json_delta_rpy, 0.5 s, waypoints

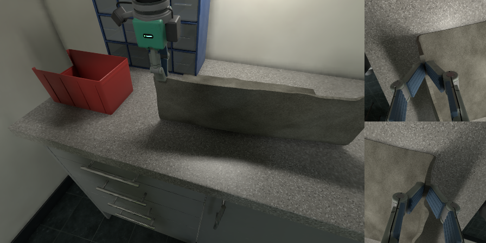R 500 -290 324, 13 1 -99, -99 -1 -13, 4. L 479 158 323, 13 0 -99, 99 1 13, 4. Base. Head 14 44. Camera 122 19 539, 69 17 -70, 24 -97 0

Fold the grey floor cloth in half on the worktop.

{"right": {"position": {"x": 105.0, "y": 1.5, "z": -0.9}, "rotation": {"roll": -0.4, "pitch": -6.4, "yaw": 0.1}, "grip": 0.00}, "left": {"position": {"x": 105.1, "y": 1.7, "z": -0.9}, "rotation": {"roll": 0.2, "pitch": -6.7, "yaw": -0.1}, "grip": 0.00}, "base": {"forward": 0.2, "left": 0.4, "turn_left": 0.0}, "head": {"pan": -0.1, "tilt": 0.2}}
